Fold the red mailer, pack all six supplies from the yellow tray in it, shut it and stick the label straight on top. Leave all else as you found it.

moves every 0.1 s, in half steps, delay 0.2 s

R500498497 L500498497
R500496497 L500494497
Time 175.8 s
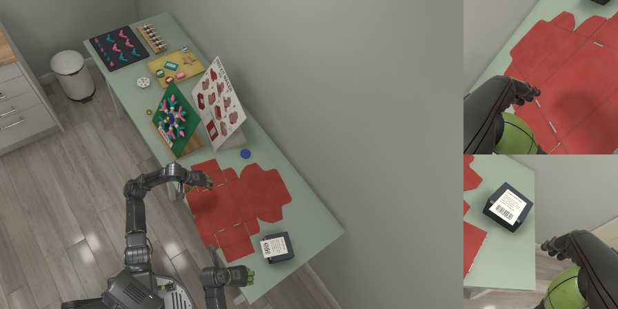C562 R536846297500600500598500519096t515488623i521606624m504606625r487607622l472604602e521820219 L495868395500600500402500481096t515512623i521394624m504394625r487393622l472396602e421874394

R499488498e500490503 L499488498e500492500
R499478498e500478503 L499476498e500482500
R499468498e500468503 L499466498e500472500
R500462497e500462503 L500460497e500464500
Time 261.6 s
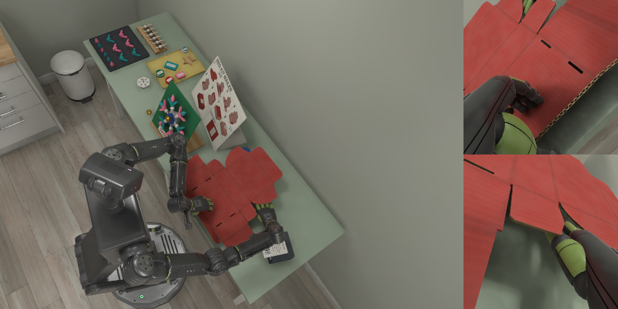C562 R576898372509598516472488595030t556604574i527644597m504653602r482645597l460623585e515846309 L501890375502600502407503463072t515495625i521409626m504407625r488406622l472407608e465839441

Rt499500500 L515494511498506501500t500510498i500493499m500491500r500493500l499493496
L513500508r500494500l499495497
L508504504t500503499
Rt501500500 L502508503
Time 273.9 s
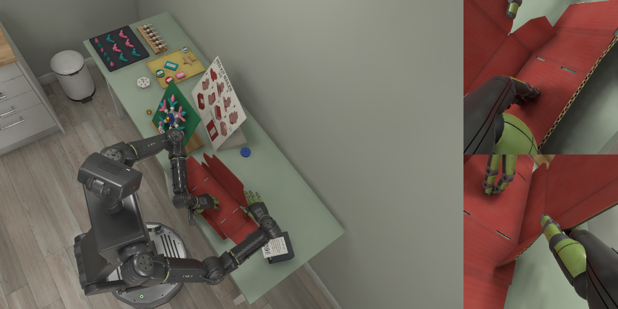C562 R563883373512597522450487586029t555604574i527642597m504653602r482645597l460623585e514851301 L506895379504600502405505470096t515512622i521395625m504394626r488393622l472397603e462840445

Lm505498501
Ri501501500
hold
Ri501501499
Ri501501498
Lm505497501
Ri501501499
Ri501500500
hold
Ri501499501
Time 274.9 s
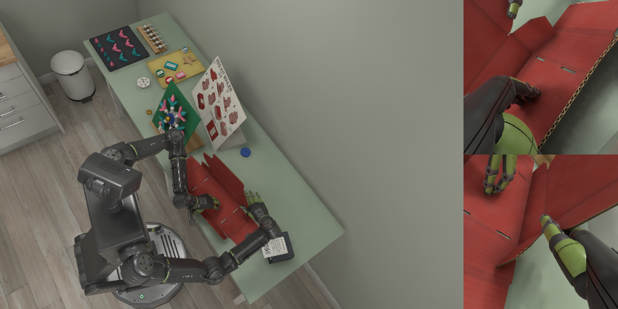C562 R563883373512597522450487586031t555604574i527645595m504653602r482645597l460623585e514851301 L506895379504600502405505470096t515512622i521395625m504394625r488393622l472397603e462840445

Lm504498501
hold
Lm503499501
hold
Lm503500501
Lt500499500
Lt500498500
Lm503501501
Lt501497501
hold
Lm502502502
hold
hold
Lm502503502
hold
hold
Ri502499500 Lm502504503
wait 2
Lt501499500
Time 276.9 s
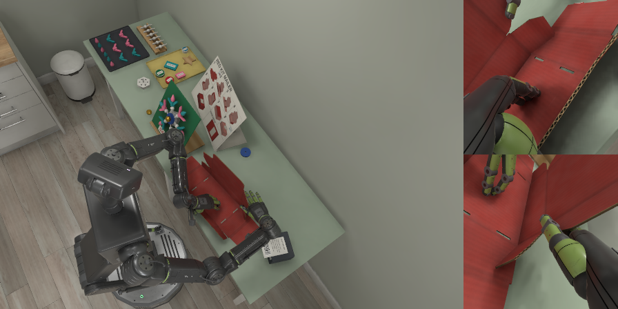C562 R563883373512597522450487586030t555604574i527643597m504653602r482645597l460623585e514851301 L506895378504600501405504470096t515509623i521395625m504392625r488393622l472397603e462839445

Ri501501499 Lm502504502
hold
hold
Lm502504502
hold
Lt501499500
Lm502505502
Lt501498501
Ri501501500
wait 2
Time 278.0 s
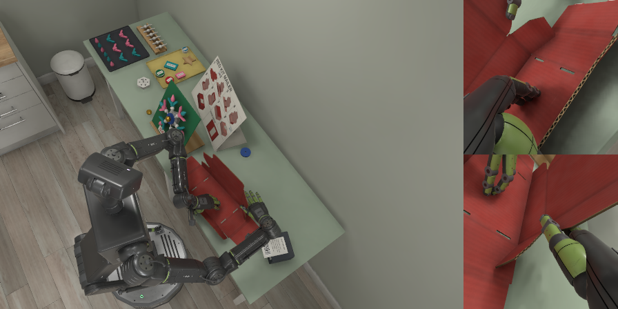C562 R563883373512597522450487586030t555604574i527643597m504653602r482645597l460623585e514851301 L506895378504600501405504470096t516508623i521395625m504393625r488393622l472397603e462839445

Ri501499501 Lt500499500
Ri501498502 Lt500500499
hold
Ri501500500 Lt500499500m502506502
Ri501501499
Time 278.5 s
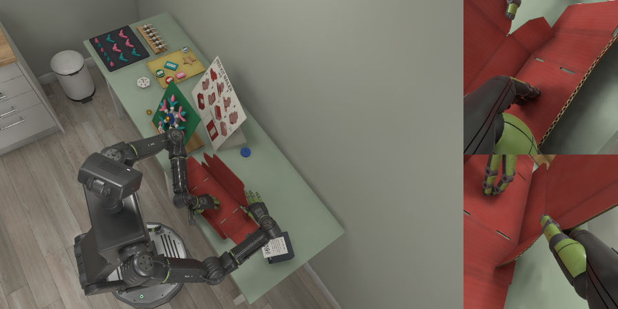C562 R563883373512597522450487586029t555604574i527643598m504653602r482645597l460623585e514851301 L506895378504600501405504471096t516508623i521395625m504393625r488393622l472397603e462839445

Ri501501498
Ri501501498 Lt501499501
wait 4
Ri502501499
Lt501500500
hold
Ri502501498 Lm503506503
hold
hold
Ri501500500
hold
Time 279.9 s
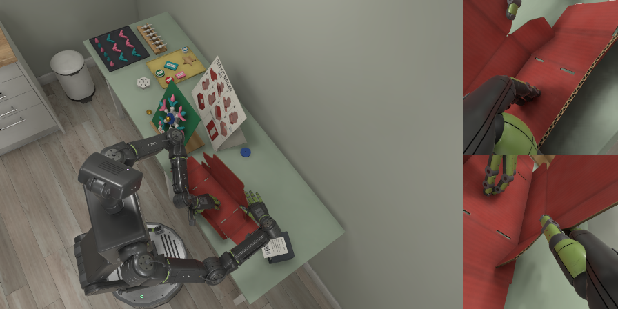C562 R563883373512597522450487586030t555604574i527643597m504653602r482645597l460623585e513851301 L506895379504600501405504470096t516508623i521395625m504393625r488393622l472397603e462839445

Lm502506502
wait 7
Ri501501500
hold
Ri501501499
R499498498500498497500i502502498
R496496498503492493500
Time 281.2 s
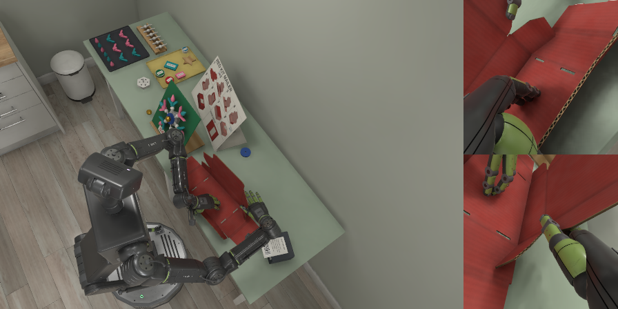C562 R563883373512597522450487586030t555604574i527644597m504653602r482645597l460623585e514851301 L506895379504600501405505470096t516508623i521395625m504394625r488393622l472397603e462839445

R490496497503488490500
R485498496505486489500i502502498
R484502494506488491500 Lm502505502
R483506493503492493500i505501499
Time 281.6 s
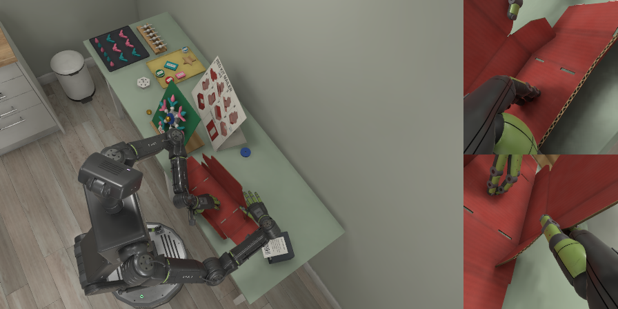C562 R563883373515596524446488583030t555604574i526644596m504653602r482645597l460623585e513852300 L507895379504600501405505470096t516508623i521395625m504394625r488393622l472397603e462839445

R481512491i506500500
R481518491500494497500i508500500
R484520492i510500500
R485518493i512501499 Lm502505502
